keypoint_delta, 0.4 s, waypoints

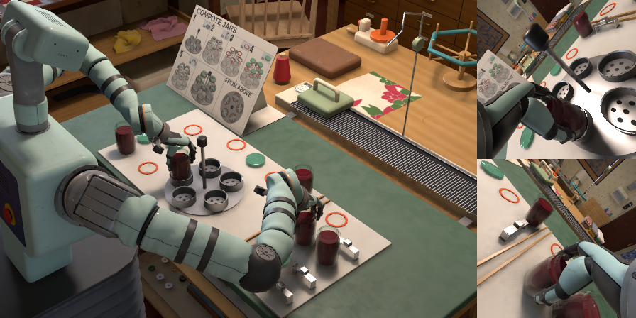R 152 1125 1241, 1 100 0, 71 0 70, 68, tips 13 -1 105, 18 79 106, 4 80 105. L -174 1119 1487, 0 100 0, -83 0 -56, 52, tips 12 -4 105, 18 -69 105, 4 -68 105. Base. Camera 1195, -1 60 80, 100 1 0

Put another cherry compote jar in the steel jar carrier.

R501501500520499521478499479t500514500i500490500m500491500 L500484500495500497504501504t500503500i500497500m500496500 B500500500
